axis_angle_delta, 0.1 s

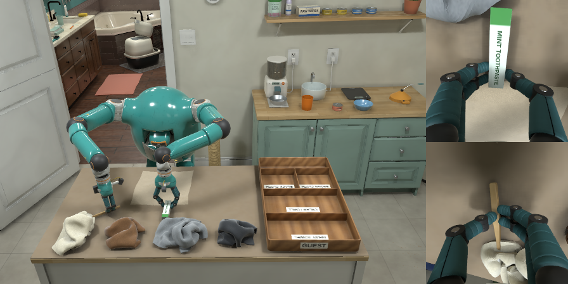R 643 -129 819, 0 0 -100, 79 61 0, 0, tips 0 -9 142, 12 8 143, -12 10 144. L 615 126 830, 9 1 -100, 5 -100 0, 21, tips 0 19 145, 12 -19 146, -12 -19 146. Base. Camera 1940 464 1878, -87 -9 -48, -8 100 -3

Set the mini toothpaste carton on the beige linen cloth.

right position: -0.3 0.5 0.5; rotation: 0.51 0.80 0.32 0.2; gripper: 0.0; thumb: 0.0 0.6 -0.2; index: 0.0 -0.4 0.0; middle: 0.0 -0.5 -0.2
left position: -0.8 0.0 0.5; rotation: -0.17 0.92 0.35 0.2; gripper: 0.6; thumb: 0.0 -1.3 -0.5; index: 0.0 1.1 -0.4; middle: 0.0 1.1 -0.4
base: 0.0 0.0 0.0
